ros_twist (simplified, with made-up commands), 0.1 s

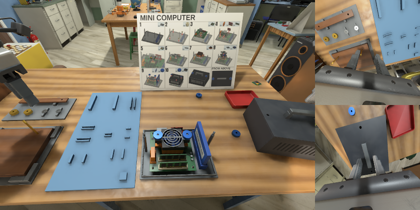R 321 -435 135, 0 0 -100, 96 -27 0, 33. L 409 300 147, 0 0 -100, -57 -82 0, 44. Base. Head -6 45. Camera 121 -8 371, 71 -7 -70, -10 -100 0

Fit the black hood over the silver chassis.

right_twist: {linear: {x: 0.000, y: 0.000, z: -0.070}, angular: {x: 0.00, y: 0.00, z: 0.00}}
right_gripper: {position: 0.033}
left_twist: {linear: {x: 0.000, y: 0.000, z: 0.000}, angular: {x: 0.00, y: 0.00, z: 0.00}}
left_gripper: {position: 0.044}
cmd_vel: {linear: {x: 0.000, y: 0.000}, angular: {z: 0.00}}
head: {pan: 0.00, tilt: 0.00}
